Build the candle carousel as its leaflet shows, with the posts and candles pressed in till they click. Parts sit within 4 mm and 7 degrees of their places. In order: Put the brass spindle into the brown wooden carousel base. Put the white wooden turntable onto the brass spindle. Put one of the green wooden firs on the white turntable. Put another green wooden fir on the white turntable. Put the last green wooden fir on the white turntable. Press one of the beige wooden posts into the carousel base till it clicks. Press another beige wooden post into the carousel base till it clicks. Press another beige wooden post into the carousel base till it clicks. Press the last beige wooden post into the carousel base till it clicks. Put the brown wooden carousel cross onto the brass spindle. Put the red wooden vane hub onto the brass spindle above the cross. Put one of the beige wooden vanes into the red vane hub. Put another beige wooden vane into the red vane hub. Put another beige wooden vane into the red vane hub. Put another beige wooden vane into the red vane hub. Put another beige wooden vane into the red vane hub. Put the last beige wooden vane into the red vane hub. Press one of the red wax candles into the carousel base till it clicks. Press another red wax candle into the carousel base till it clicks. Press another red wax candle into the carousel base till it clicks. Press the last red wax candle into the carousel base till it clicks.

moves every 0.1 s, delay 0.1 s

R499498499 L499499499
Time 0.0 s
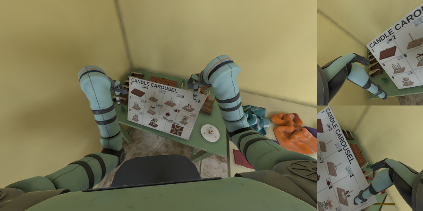C555 R543593336501600501494499600081t513490603i518589604m503589605e586603285 L457600332500600501507501400080t513510603i518411604m503410605e458613266 E496553

R502498501500498500500
R506497505500495500500e495504498
R511493503500492500500e506499498
R517488497501489500500e522491498 L500498499
R523481489501485500500e540481496
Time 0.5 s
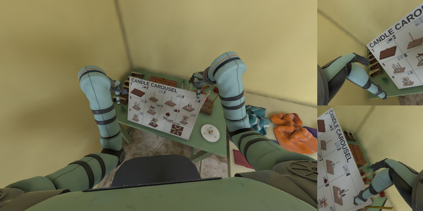C555 R546592337500600500487500599081t513490603i518589604m503589605e587604284 L457600332500600501507501400080t513510603i518411604m503410605e458613266 E496553

R526474481500483500500e552470494
R526468476500482500500e554462491
R525463473499482500500e545463489
R520460474499483500500
R514459478499483500500
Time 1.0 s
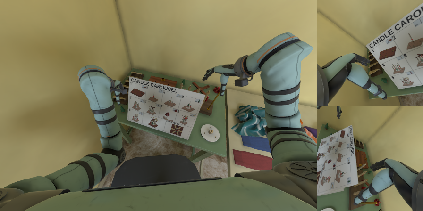C555 R560575326500600502454499589081t513490603i518589604m503590605e611588280 L457600333500600501507501400080t513510603i518411604m503410605e458613267 E496553

R508464483499486500500
R504469488499490500500e511475504 L499499499
R501478493499494501500
R500490497
R500496498500500500500
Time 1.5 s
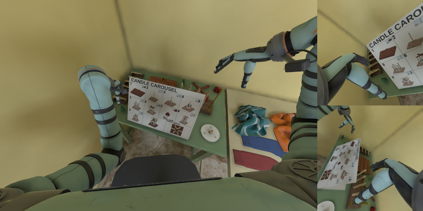C555 R564560320500600501438499578081t513490603i518589604m503590605e620572280 L457600332500600500507500400080t513510603i518411604m503410605e458613267 E496553

R499498498
hold
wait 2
R498498499
R497497498
hold
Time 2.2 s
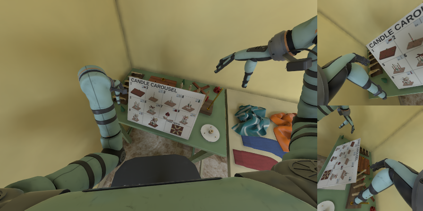C555 R564560320500600501438499578081t513490603i518589604m503590605e621572280 L457600332500600501507501400080t513510603i518411604m503410605e458613267 E496553

hold
hold
Le494500500
Le486501501
R499499499 Le483502502
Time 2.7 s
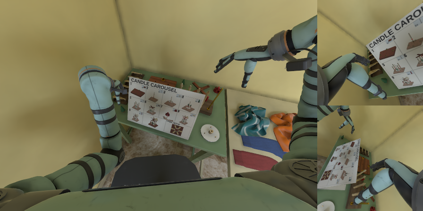C555 R564560320500600501438499578081t513490603i518589604m503590605e620572280 L457600332500600501507501400080t513510603i518411604m503410605e457613267 E496553

hold
hold
hold
hold
B501500506
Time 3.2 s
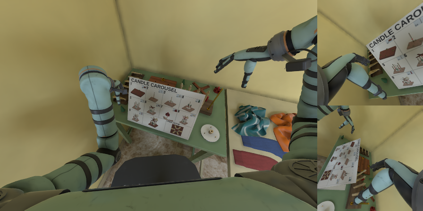C555 R564560320500600501438499578081t513490603i518589604m503590605e621572280 L457600332500600501507501400080t513510603i518411604m503410605e453614267 E496553

B504499517
B506498530
B508497542
B511497553
B513496562
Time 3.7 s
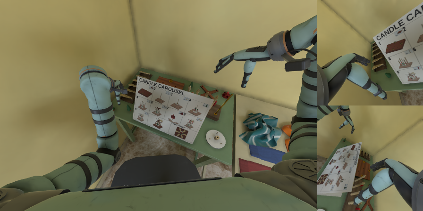C555 R564560320500600501438499578081t513490603i518589604m503590605e621572278 L457600333500600501507501400080t513510603i518411604m503410605e453614268 E496553

B514496568
B515496572
B515496574
B515496573
B515496569
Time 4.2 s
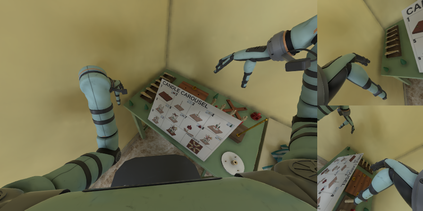C555 R564560320500600501438499578081t513490603i518589604m503590605e622572276 L457600332500600501507501400080t513510603i518411604m503410605e454614268 E496553

R499498498 B513496563
B511497556
B510497546
B507497534
B504499522
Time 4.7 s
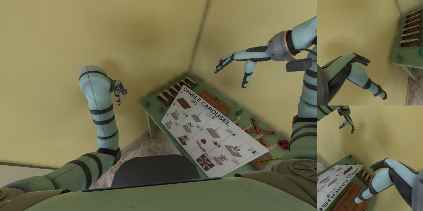C555 R564560319500600501438499578081t513490603i518589604m503590605e621572278 L457600332500600501507501400080t513510603i518411604m503410605e454614267 E496553

hold
hold
hold
hold
hold
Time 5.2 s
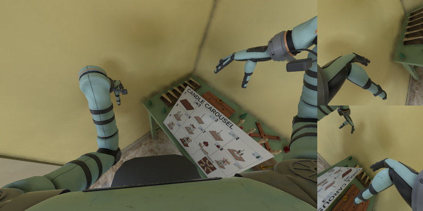C555 R564560319500600501438499578081t513490603i518589604m503590605e621572280 L457600332500600501507501400080t513510603i518411604m503410605e453614267 E496553

hold
hold
hold
hold
E492499
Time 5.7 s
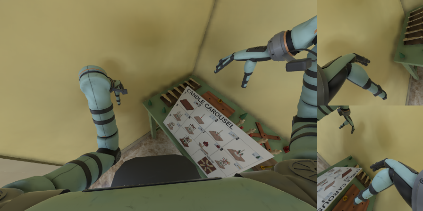C555 R564560320500600501438499578081t513490603i518589604m503590605e621572280 L457600332500600501507501400080t513510603i518411604m503410605e453614267 E496553

E468497
E435493
E405490
E390488
E394489
